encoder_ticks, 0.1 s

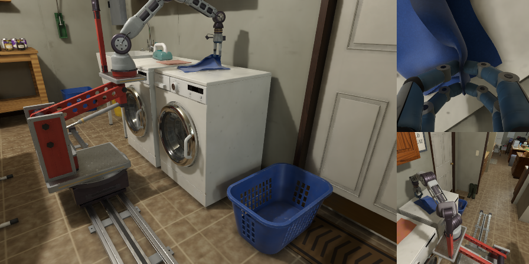R joints 22 40 77 0 63 -69, 910 -250 934, 0 1 -100, 69 73 0, 1, tips 19 -10 143, 18 7 142, -18 8 143, -18 -7 143. Torso joints 345. Base. Camera -329 -1639 1122, 56 73 -39, 79 -61 0
2304,2507,2924,2051,2765,1262,1,19,-10,143,18,7,142,-18,8,143,-18,-7,143,345,0,0,2048

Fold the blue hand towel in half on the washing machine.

2302,2511,2921,2051,2765,1241,0,18,17,126,18,-29,116,-18,-30,115,-18,31,114,345,0,0,2048
